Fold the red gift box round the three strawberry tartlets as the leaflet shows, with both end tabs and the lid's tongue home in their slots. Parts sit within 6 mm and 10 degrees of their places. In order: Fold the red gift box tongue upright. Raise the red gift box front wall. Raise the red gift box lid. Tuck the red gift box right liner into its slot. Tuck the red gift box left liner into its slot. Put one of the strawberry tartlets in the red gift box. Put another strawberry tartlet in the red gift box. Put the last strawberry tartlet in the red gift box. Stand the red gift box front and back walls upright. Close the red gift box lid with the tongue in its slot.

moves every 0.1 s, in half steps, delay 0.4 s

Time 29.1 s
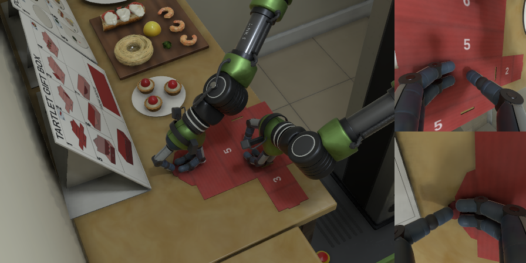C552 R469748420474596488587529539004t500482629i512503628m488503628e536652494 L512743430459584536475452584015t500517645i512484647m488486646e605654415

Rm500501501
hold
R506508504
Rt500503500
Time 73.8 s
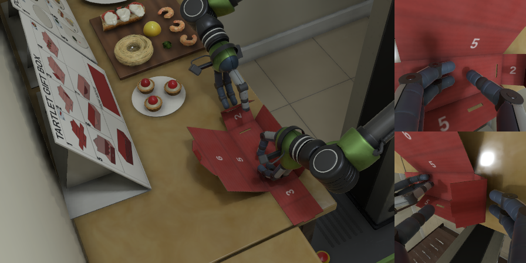C552 R505731455526581448463558572079t500454641i512551648m488551648e556654514 L519743420457584534471452583016t500517645i512484647m488485646e608653420

hold
hold
hold
hold
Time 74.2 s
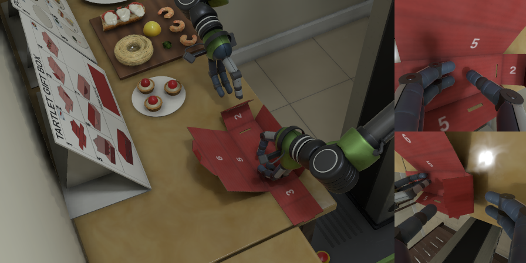C552 R502728461527581448463559572068t500458642i512542645m488543646e556654513 L519743420457584534471452583016t500517645i512484647m488485646e608653420

hold
R500502496
R500504496
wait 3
R498514508498500500500t500504494i500496494m500496494
R495526518496500498500t500512488i500488488m500489488
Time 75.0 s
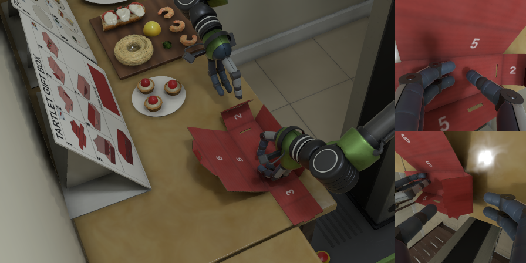C552 R502728461527581448463558572066t500458642i512541643m488541643e556654513 L519743420457584534471452583016t500517645i512484647m488485646e608653420

R491538526494502498500t500512489i500488489m500489489
R491540526494502498500t500511493i500490493m500490493 Lm500459504
R495538514494502498500t500509497i500491498m500491498
R502536500494500496500t500507499i500489499m500488499
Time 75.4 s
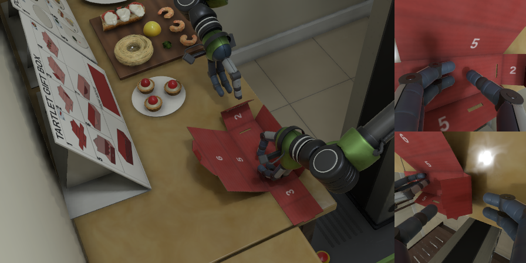C552 R502730461527581448463559572061t500460639i512538640m488538640e555654513 L519743420457584534471452583016t500517645i512484647m488485646e608653420

R505536490494500496500t500506500i500495500m500495500
R507532484492500496500t500505500i500495500m500495500
R511524479t500501500i500499500m500499500
R516512473494500498500t500504498i500496499m500495499
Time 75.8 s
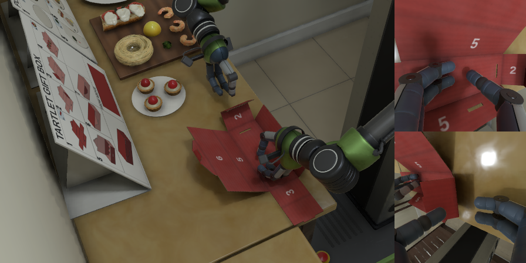C552 R500736465528578444465562570033t500474630i512525631m488525631e550654512 L519743420457584534471452583016t500517645i512484647m488485646e608653420

R518504469496500498500t500503500i500498500m500498500
R518500467494500498500t500505498i500497499m500497499
R518494465t500508496i500494497m500494497
R518488465t500499501i500500501m500501500
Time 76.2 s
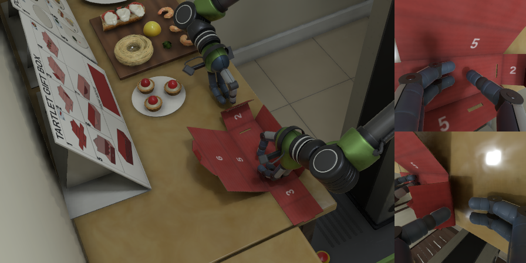C552 R502741462530575441466566567023t500479630i512519631m488519631e544654511 L519743420457584534471452583016t500517645i512484647m488485646e608653420

R516484465506500502500m500502501
R518482465512500505500t500494504i500503502
R518486463523500511500t500497502
R518492463531500516500t500499500 Lm500460504
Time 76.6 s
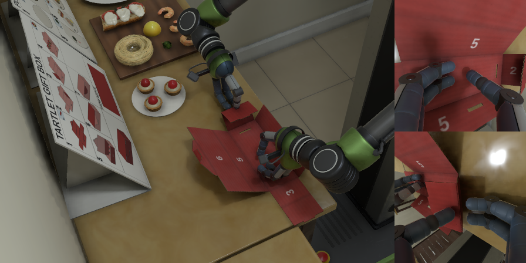C552 R504741457531573439467568565011t500486626i512515629m488514629e544654511 L519743420457584534471452583016t500517645i512484647m488485646e608653420

R514498471539500520500t500501500
R509502482543500522500
R505504490545500525500
R502506494543502522500
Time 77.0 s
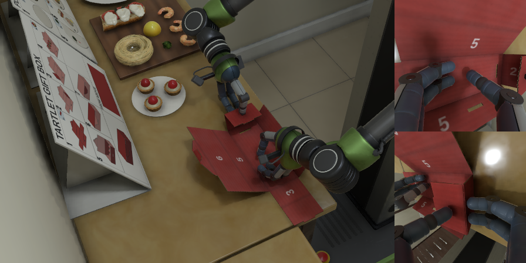C552 R507738451528579446464561571019t500481630i512517631m488517631e551654513 L519743420457584534471452583016t500517645i512484647m488485646e608653420

R500508496539502520500
R500508496533502518500
R502510496531500516500
R502510496529500516500
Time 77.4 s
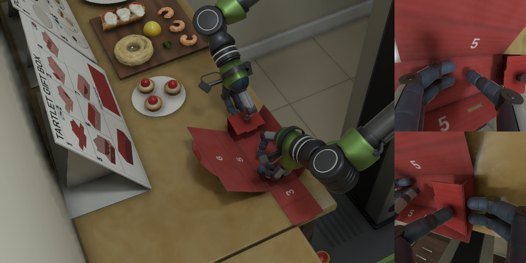C552 R509739449517593468458536583019t500482630i512518631m488517631e558653517 L519743420457584534471452583016t500517645i512484647m488485645e608653420

R500514498525500513500t500500499
R500518498519500511500
R500522498514500507500
R502522498510500505500t500499500
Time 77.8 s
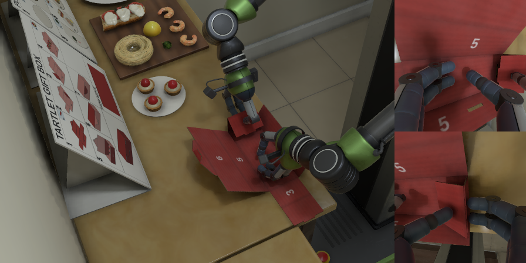C552 R508741449507599487456514588018t500482630i512518631m488517631e558653521 L519743420457584534471452583016t500517645i512484647m488485645e608653420

hold
Lm500461505
Rm500499500
Rt500500501
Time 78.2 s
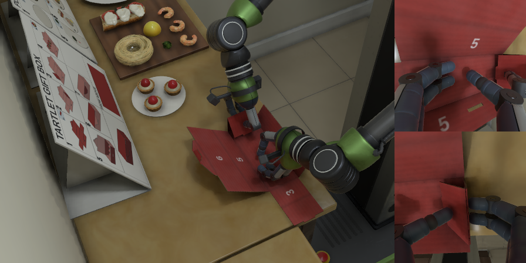C552 R508744449501600499455501589018t500482629i512518631m488518631e556653521 L519743420457584534471452583016t500517645i512484647m488485645e608653420

hold
Ri500499499
R500502500t500502499i500498499m500498499
R498500504t500505497i500496498m500496498
R496500504t500507496i500495498m500495498
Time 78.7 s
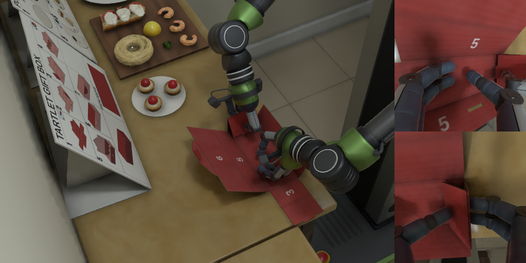C552 R508745449500600500455500589019t500481629i512518631m488517631e555653521 L519743420457584534471452583016t500517645i512484647m488485646e608653420

Ri500495498
Ri500495498m500495498
Rt500503500i500495499
Rm500495499
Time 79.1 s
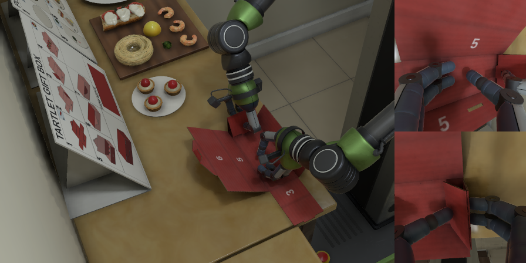C552 R508745450500600500455500589015t500484628i512516630m488516630e555653520 L519743420457584534471452583016t500517645i512484647m488485646e608653420

R500498500i500496499
R500500498t500503499i500495498m500495498
R502500496m500495498
R502500492t500504499i500495498
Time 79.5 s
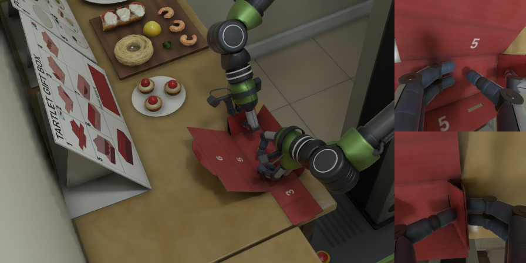C552 R508745450500600500455500589009t500487627i512513630m488513630e555653520 L519743420457584534471452583016t500517645i512484647m488485646e608653420

R505500490m500495498
R505500490t500503499
Rm500494497
Rt500502499
Rm500494497
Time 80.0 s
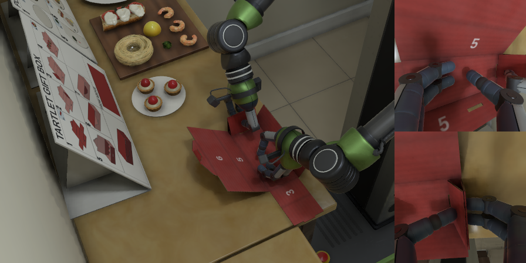C552 R508745450500600500455500589008t500488627i512513630m488513630e556653521 L519743420457584534471452583016t500517645i512484647m488485646e608653420

Rt500501500
hold
Rm500495498 Lm500462504
R503502490500498500500i500495498
hold
R503502488
R503502490
hold
Rm500494497 Lm500463505
hold
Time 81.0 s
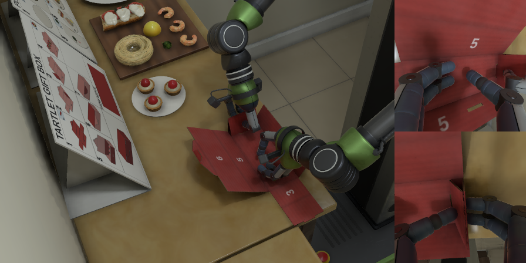C552 R508745449500600500455500589008t500488628i512514631m488514630e555653520 L519743420457584534471452583016t500517645i512484647m488485646e608653420

hold
Ri500497499m500497499 Lm500464505
Ri500499500m500499500
Rt500498500i500501500m500501500
Rt500496500i500502500m500502500
Rt500495500i500503500m500503500
Rt500491501i500507500m500507500
Rt500491501i500507499m500507499
Ri500506499m500506499
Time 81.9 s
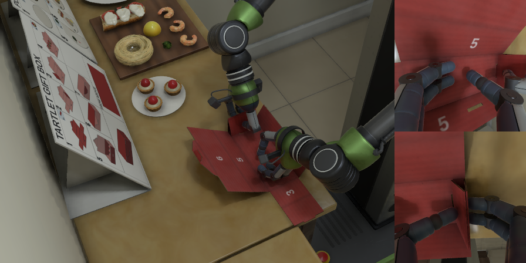C552 R508745449500600500455500589011t500488628i512517631m488517631e555653520 L519743420457584534471452583016t500517645i512484647m488485646e608653420

Ri500501500m500501500
Ri500499500
R500492502
R500476504m500499500
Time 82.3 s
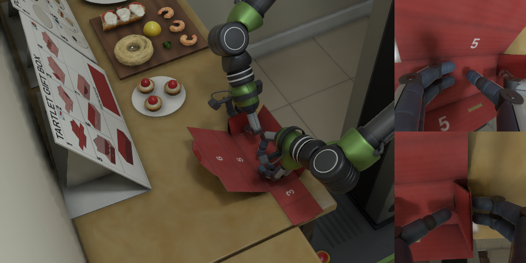C552 R509745448500600500454500589027t500479629i512523631m488523630e555653520 L519743420457584534471452583015t500517645i512484647m488485646e608653420

R500470504
hold
hold
R500498500
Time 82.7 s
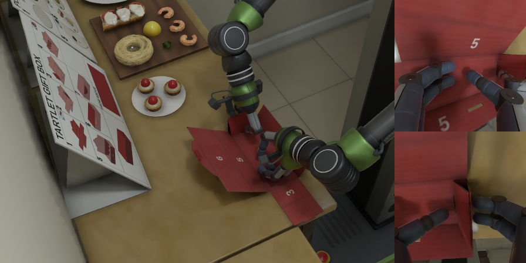C552 R509745448500600500454500589030t500477629i512524631m488524631e555653520 L519743420457584534471452583015t500517645i512484647m488485646e608653420

hold
Lm500462505
Rt500495500i500504500m500504500 L506514502
Rt500486505i500512505m500512505 L508500500500502500500
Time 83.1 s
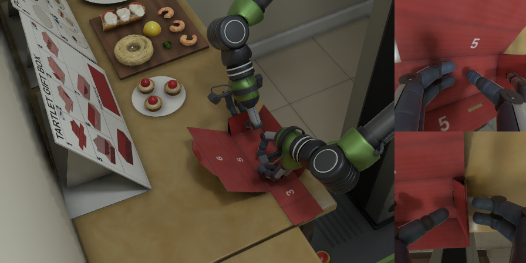C552 R508741449500600500454500589030t500477629i512523631m488523631e556653521 L519743420457584534471452583015t500517645i512484647m488485646e608653420

Rt500483512i500517512m500517512 L512480497
L523442475500502498500
R502500496t500493508 L533410450500502496500m500469502
R509508486506500502500t500497503 L549408419501500486500m500483500
R515516477510500505500t500499501 L562430393502500472500m500520498
R515522477 L575466376502498460500m500530497
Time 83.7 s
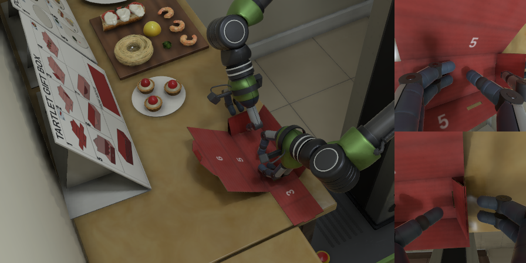C552 R508741449500600500454500589051t500465634i512533636m488533636e556653521 L520742420457584534472452583018t500517645i512484647m488479648e609653420

R511524483 L575492374503498454500m500529496
R505524490 L557502407502498464500
R502524496 L533504450m500508498
hold
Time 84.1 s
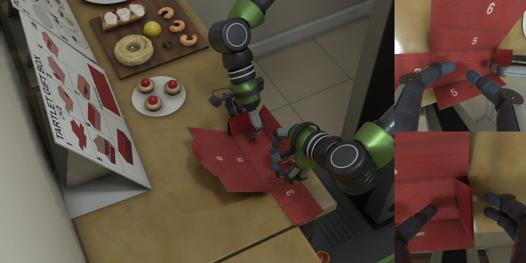C552 R509742447499600503454497589066t500458642i512541642m488541642e555653521 L527728409463586535469453583031t500517645i512484647m488454651e612652427

R500514502502502502500
Rt500497501
Rt500496501
L498500498
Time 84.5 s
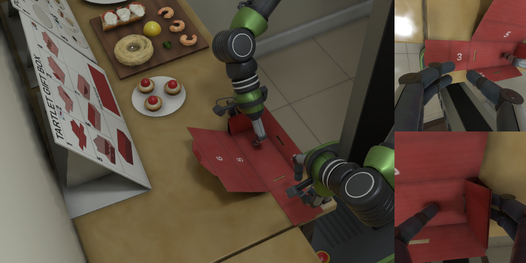C552 R511746444499600504454496589064t500460641i512541642m488541642e553654519 L537727392480591536459459581017t500517645i512484647m488482647e603653423

Rt500495502
hold
Rt500494502
L498500498
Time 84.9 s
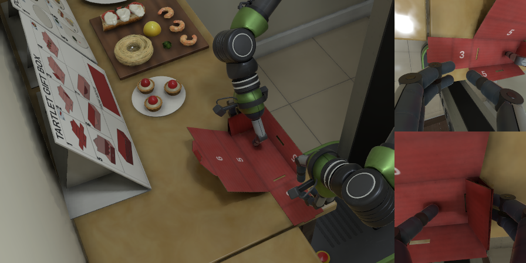C552 R511746444498600503455497589064t500460640i512541642m488541642e553654519 L538727392481591536459460582016t500517645i512484647m488484647e603653423

Rt500493502
hold
Rt500492502
hold
Rt500492502
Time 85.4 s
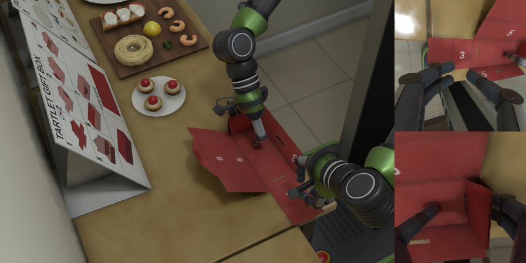C552 R511746444499600503455497589064t500460641i512541642m488541642e553654519 L538727392482592536459460582016t500517645i512484647m488484647e603653423

Rt500491502
Lt500503501i500497501m500497501
Lt500517505i500483504m500483504
Rt500490502 Lt500537505i500463504m500464504
Lt500549500i500450500m500451500
Lt500539496i500461497m500461497
Lt500525495i500474495m500473495
Rt500489501
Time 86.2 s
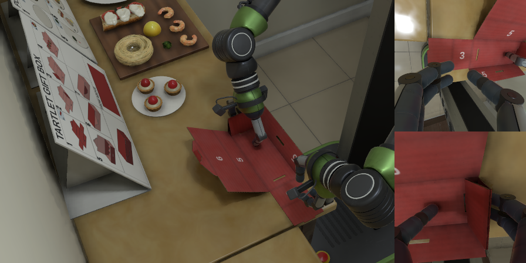C552 R511746444499600503455497589064t500460641i512541642m488541642e553654519 L538727392482592536459460582025t500522647i512480648m488480648e603653423

Lt500505498i500494498m500494498
hold
Rt500488501 L503512490504500500500t500492499i500507499m500508499
L507530476508500502500t500488500i500511500m500512500
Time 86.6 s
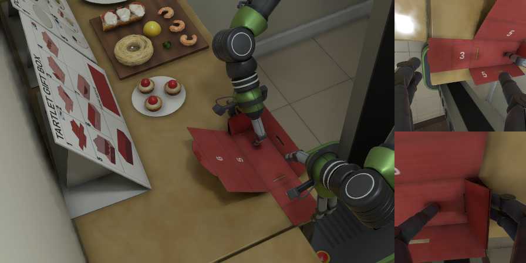C552 R511746445499600503455497589064t500459642i512541642m488541642e553654519 L538727392482592536459460582121t500570647i512432649m488432649e603653423

L514550463512500505500t500488500i500511500m500511500
L516564459514500507500t500489500i500511500m500511500
Rt500488501 L514572463514500507500t500489500i500511500m500511500
L509578474514500507500t500489500i500511500m500511500
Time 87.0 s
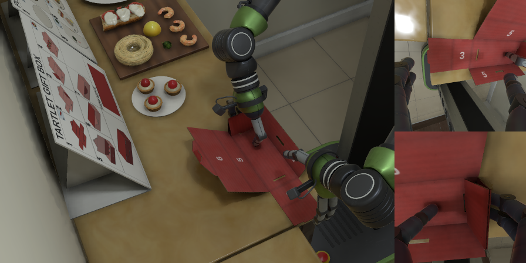C552 R511746445499600503455497589065t500459642i512541642m488541642e553654519 L538728392482591536459459582126t500573646i512428647m488428647e603653422

L507566486512500505500t500489500i500511500m500511500
L502542494t500489497i500511498m500511498
Lt500489493i500511494m500511494
Rt500488501 L500504500t500488487i500512488m500512488
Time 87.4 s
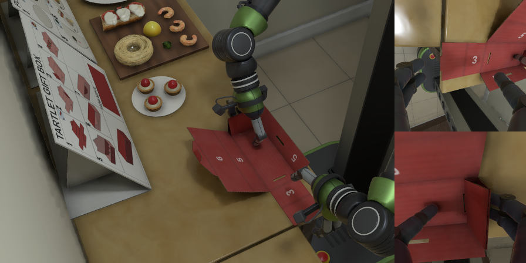C552 R511746445499600503455497589065t500459642i512541642m488541642e553654519 L540737386478588543460452578097t500558646i512443647m488443647e596654413

Rt500490501 Lt500488487i500512486m500512486
Rt500492501 Lt500489490i500511489m500511489
Rt500493501 Lt500489495i500510494m500510494
Rt500495501 Lt500490498i500510498m500509498
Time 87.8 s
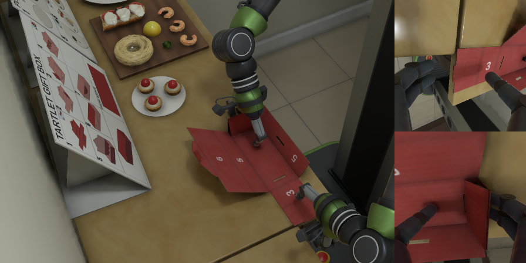C552 R510746444499600502455497589068t500456642i512541642m488541642e553654519 L541746384476585548461447575069t500544643i512457645m488457645e591654404

Rt500496501 Lt500489500i500511500m500511500
Rt500497501 Lt500495498i500504499m500504499
Rt500498501 Lt500497500i500502500m500502500
Rt500498501 Lt500496498i500503499m500502499
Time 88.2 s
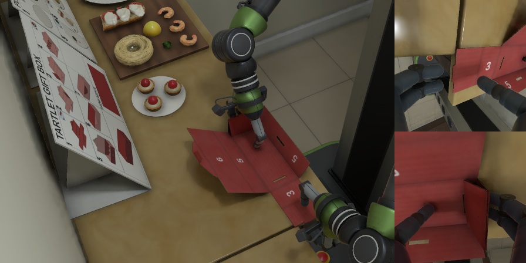C552 R510746444499600502455497589071t500453642i512541642m488541642e553654519 L541746385476585547461447576041t500529630i512471631m488472631e591654405

Rt500499501 L500508500500502502500t500498501i500502501m500502501
Rt500500501 L498516502t500496498i500503499m500503499
L498522504t500491495i500507497m500508497
Rt500501501 L498522506500502500500t500499500i500501500m500501500
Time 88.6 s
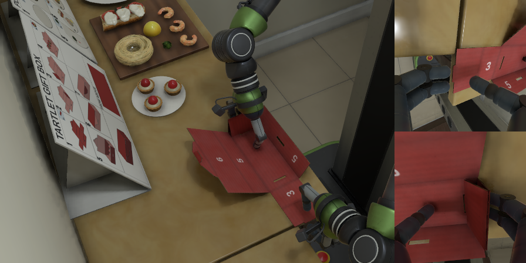C552 R510746444499600502455497589070t500454642i512541642m488541642e553654519 L541746385476585547461447576024t500520629i512479630m488479630e591654405

R502514506t500501501 L496516508t500503502m500500501
Rt500502501 L493508510
L495496510498500498500t500503502
Rt500503500 L498488508496500498500
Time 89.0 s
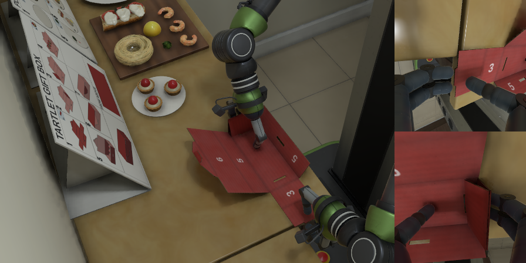C552 R510746444499600502455497589069t500455642i512541642m488541642e553654519 L540748385476585548462447576012t500514626i512485629m488484629e590653403

L498484506494500498500
Rt500504501 L495484510490500495500
Rt500504501 L491482522486500493500
Rt500504501 L484476533480500491500
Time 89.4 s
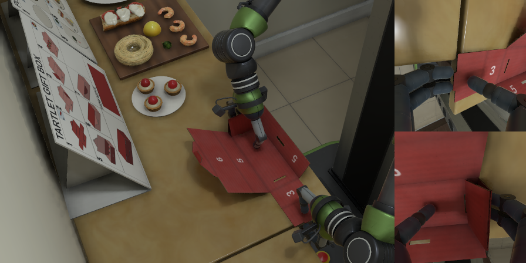C552 R511746444499600502455497589069t500455642i512541642m488541642e553654519 L540749386477585547462447576018t500518629i512483630m488483630e590653402

Rt500505501 L480468541480500491500
L479462545482500493500
Rt500506501 L477458547486500495500
L477456551488500495500
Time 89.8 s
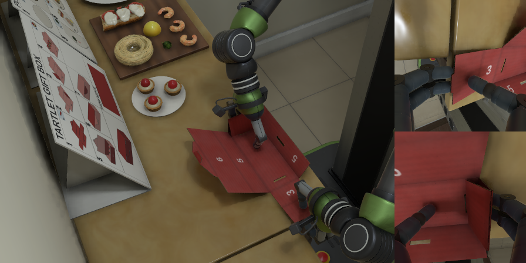C552 R511746444499600502455497589068t500456641i512541642m488541642e553654519 L539747388480588542461453579019t500518630i512482630m488483630e593654408

L475456553488500495500
Rt500507501 L475460555486498493500i500501500
L475466555486498493500
Rt500507501 L473472555486500493500
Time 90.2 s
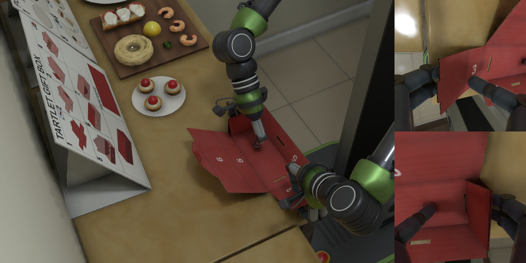C552 R511746444499600502455497589068t500456641i512541642m488541642e553654519 L535741395484593533459464584019t500518630i512482631m488483631e600654418

Rt500508501 L473482555484500493500
L475490553480500493500
L491500522475500489500
Rt500508500 L507506486469500486500
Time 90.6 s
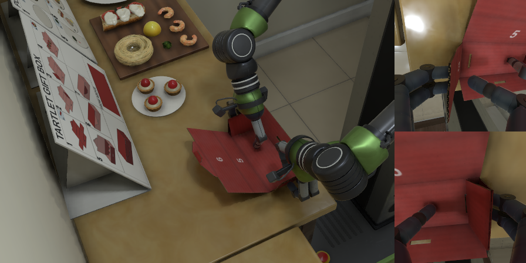C552 R511746443499600502455497589068t500456642i512541642m488541642e553654519 L531734404488596525457472586019t500518630i512483631m488483631e608653422

L520516457465500484500
Rt500509500 L525526447461500482500
L525534447461500482500
L521538453463500482500
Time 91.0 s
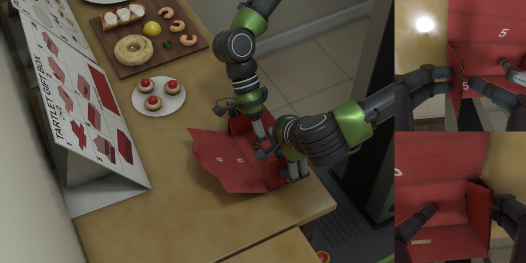C552 R511746443499600502455498589067t500457642i512541642m488541642e553654519 L528733410494599513456486589019t500518630i512483631m488483631e613652421

Rt500509500 L516536467471500486500
L509530478480500491500
L507524486486500493500
L505522490488500495500
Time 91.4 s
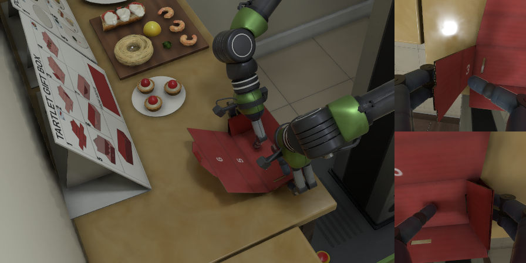C552 R511746443499600502455498589067t500457642i512541642m488541642e553654519 L533737401504600491456510589019t500518630i512483631m488483631e614652420

Rt500508500 L504524492484500493500
L504528492480500491500
L502522498475500489500
L498512506473500486500
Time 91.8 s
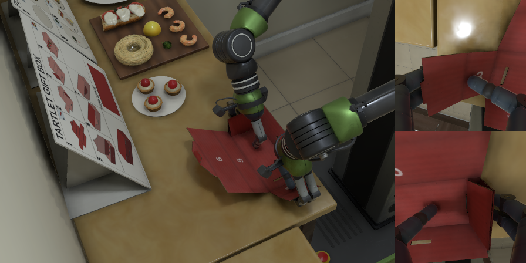C552 R511746443499600502455497589066t500458642i512541642m488541642e553654519 L535742396510597480457523587018t500518629i512483631m488483631e612652418

L493502514473500486500
L491498518477500489500i500501499
L489498521t500503502m500501499
Rt500505501 L489500521494500498500
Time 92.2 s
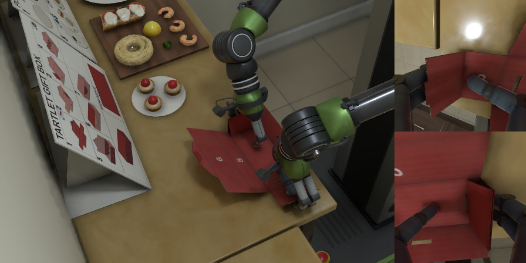C552 R511746443499600502455497589065t500458641i512541642m488541642e553654519 L535746395515594469459535584018t500518629i512482631m488482631e611653417

Rt500503501 L489502521506500502500t500503502m500502499
Rt500501501 L491502520514500507500t500503502
Rt500500501 L491504518521500511500i500502498
L493504516523500511500
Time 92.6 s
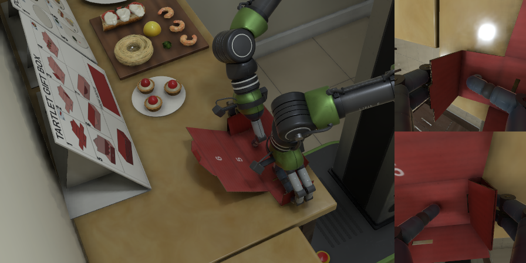C552 R510746444498600503455497589062t500462641i512541643m488541643e553654519 L534746397521588458461547579018t500517629i512482631m488482631e608653414

Rt500499501 L495504512520500509500i500503498
Rt500498502 L498500506m500503499
Rt500497502 L502492498510500505500t500500499
Rt500496502 L507480488514500507500t500499499i500502500
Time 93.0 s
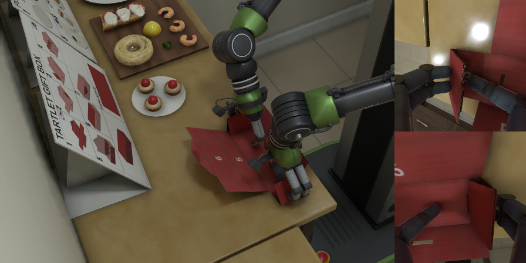C552 R510746444498600503455497589062t500462641i512541643m488541643e553654519 L532746400517592465459539583020t500519630i512482631m488482631e608653414

L511464481535500516500
Rt500495501 L513454477555500525500t500499499
L509460480551500525500m500499500
Rt500494501 L503476488i500499501
